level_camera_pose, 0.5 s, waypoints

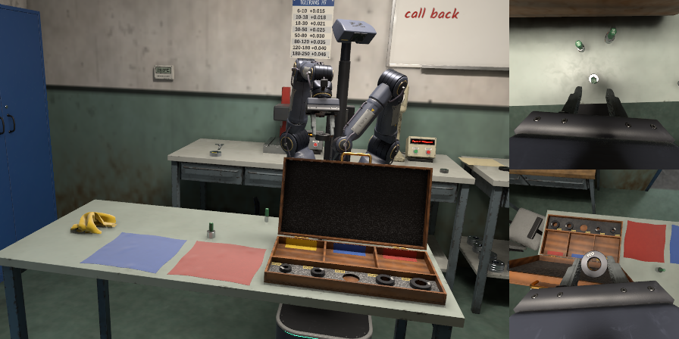R 240 220 1425, 1 86 -51, -100 0 -1, 48. L 341 517 1598, -6 98 -20, -96 0 29, 45. Base. Camera 636, 1 24 97, 100 -3 0
R560555606501586449400500499048 L585629650494598480404500529045 B500500500

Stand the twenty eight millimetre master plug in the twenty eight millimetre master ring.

R560555606500586449400500499039 L584642646497598480401500517038
